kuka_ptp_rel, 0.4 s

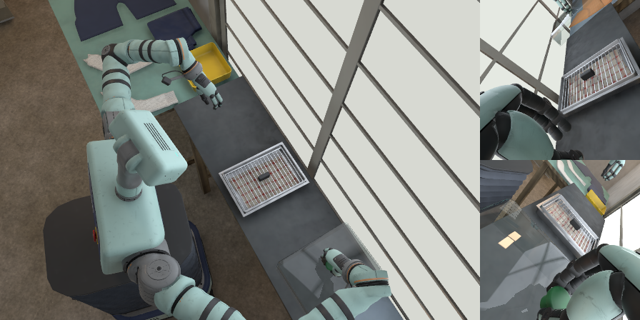R joints 94 75 -65 71 -85 113 61, 569 -308 141, 0 0 -100, -21 98 -1, 16, tips 13 24 104, 18 52 105, 4 53 105. L joints 4 81 43 135 134 -85 19, 385 282 169, 9 -11 -99, -63 76 -15, 22, tips 13 -22 104, 18 -56 105, 3 -57 105. Torso joints 130. Base. Camera 270 -467 1308, 12 42 -90, 96 -28 -1

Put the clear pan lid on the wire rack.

R: PTP_REL {A1 -0.46, A2 -0.25, A3 1.31, A4 2.84, A5 1.03, A6 -2.10, A7 3.85}
R: GRIP(0.4)
L: GRIP(22.0)
